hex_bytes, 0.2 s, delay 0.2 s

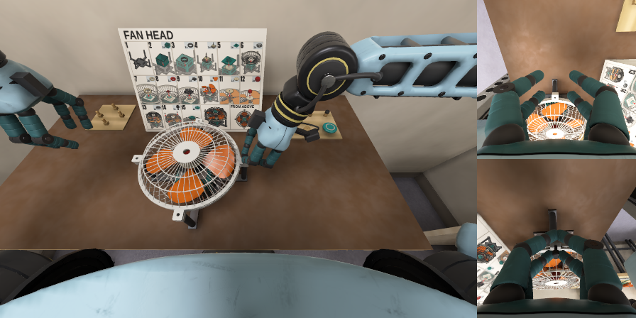R 34 319 209, -36 93 -5, -1 -5 -100, 0, tips 19 -3 130, 19 5 130, -19 9 130, -19 -11 130. L -349 248 223, 0 100 0, 3 0 100, 36, tips 19 26 131, 19 -26 131, -19 -26 131, -19 26 131. Base. Head 0 57. Camera 444, 0 84 54, 100 0 0

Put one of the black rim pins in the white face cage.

80880980D800800800FFF800800800800800800800800800800800800800800800800800800ACA800800800800800800800800800800800800800800800800800
